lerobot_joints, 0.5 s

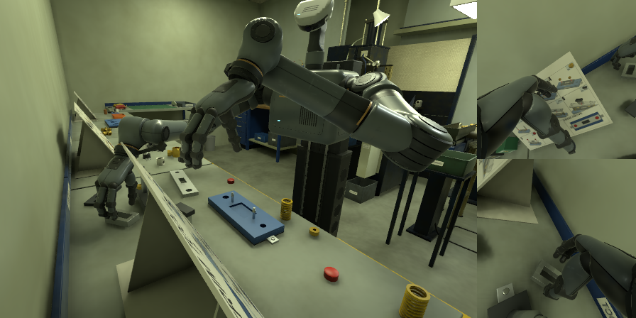R joints 47 35 -38 79 51 -61 6, 712 -143 907, 1 1 -100, 86 51 1, 59, tips 16 9 124, 27 85 125, 6 85 125, -13 40 67. L joints 54 49 -34 114 46 -97 56, 609 138 1108, 0 0 -100, -100 0 0, 96, tips 17 13 122, 29 -106 123, 6 -107 125, -18 -107 121. Torso joints 660. Base. Camera 866 479 1232, -65 -69 -31, -73 68 2
{"right_j1.pos": 46.5, "right_j2.pos": 35.4, "right_j3.pos": -37.8, "right_j4.pos": 79.4, "right_j5.pos": 51.3, "right_j6.pos": -61.0, "right_j7.pos": 6.0, "right_grip.pos": 62, "right_thumb_x.pos": 16.4, "right_thumb_y.pos": 9.0, "right_thumb_z.pos": 123.6, "right_index_x.pos": 27.0, "right_index_y.pos": 84.8, "right_index_z.pos": 124.8, "right_middle_x.pos": 5.6, "right_middle_y.pos": 84.8, "right_middle_z.pos": 124.6, "right_ring_x.pos": -13.1, "right_ring_y.pos": 40.4, "right_ring_z.pos": 66.7, "left_j1.pos": 54.4, "left_j2.pos": 48.6, "left_j3.pos": -34.5, "left_j4.pos": 114.1, "left_j5.pos": 46.5, "left_j6.pos": -97.0, "left_j7.pos": 55.6, "left_grip.pos": 100, "left_thumb_x.pos": 16.9, "left_thumb_y.pos": 12.6, "left_thumb_z.pos": 122.0, "left_index_x.pos": 29.1, "left_index_y.pos": -106.0, "left_index_z.pos": 123.5, "left_middle_x.pos": 5.6, "left_middle_y.pos": -106.9, "left_middle_z.pos": 124.6, "left_ring_x.pos": -18.0, "left_ring_y.pos": -107.0, "left_ring_z.pos": 121.0, "t1.pos": 660.2, "forward.pos": 0.0, "left.pos": 0.0, "turn_left.pos": 0.0}

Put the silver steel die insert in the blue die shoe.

{"right_j1.pos": 44.6, "right_j2.pos": 35.1, "right_j3.pos": -38.2, "right_j4.pos": 78.1, "right_j5.pos": 50.3, "right_j6.pos": -58.5, "right_j7.pos": 5.5, "right_grip.pos": 57, "right_thumb_x.pos": 16.4, "right_thumb_y.pos": 11.3, "right_thumb_z.pos": 123.6, "right_index_x.pos": 27.0, "right_index_y.pos": 82.8, "right_index_z.pos": 124.8, "right_middle_x.pos": 5.6, "right_middle_y.pos": 82.9, "right_middle_z.pos": 124.6, "right_ring_x.pos": -13.1, "right_ring_y.pos": 40.3, "right_ring_z.pos": 66.0, "left_j1.pos": 54.4, "left_j2.pos": 48.6, "left_j3.pos": -34.5, "left_j4.pos": 114.1, "left_j5.pos": 46.5, "left_j6.pos": -97.0, "left_j7.pos": 55.6, "left_grip.pos": 100, "left_thumb_x.pos": 16.9, "left_thumb_y.pos": 12.6, "left_thumb_z.pos": 122.0, "left_index_x.pos": 29.1, "left_index_y.pos": -106.0, "left_index_z.pos": 123.5, "left_middle_x.pos": 5.6, "left_middle_y.pos": -106.9, "left_middle_z.pos": 124.6, "left_ring_x.pos": -18.0, "left_ring_y.pos": -107.0, "left_ring_z.pos": 121.0, "t1.pos": 660.2, "forward.pos": 0.0, "left.pos": 0.0, "turn_left.pos": 0.0}
